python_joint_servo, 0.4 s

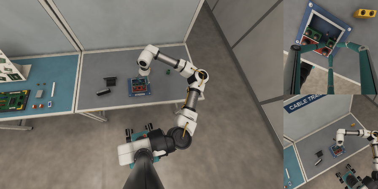R joints 95 43 -81 97 -89 99 -28, 530 -140 113, 2 0 -100, -14 -99 -1, 40, tips 0 -26 199, 23 13 199, -23 13 199. Torso joints 305. Base. Camera 95 -20 944, 35 -8 -93, -23 -97 0
arm.servo_j([1.665, 0.752, -1.410, 1.697, -1.551, 1.728, -0.488])
arm.gripper.move(0.040)
arm.move_thumb(0.000, -0.026, 0.199)
arm.move_index(0.023, 0.013, 0.199)
arm.move_middle(-0.023, 0.013, 0.199)
torso.move(0.305)
base.move(0.000, 0.000, 0.000)

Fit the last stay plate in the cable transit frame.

arm.servo_j([1.664, 0.759, -1.409, 1.699, -1.550, 1.727, -0.493])
base.move(0.040, -0.013, 0.000)
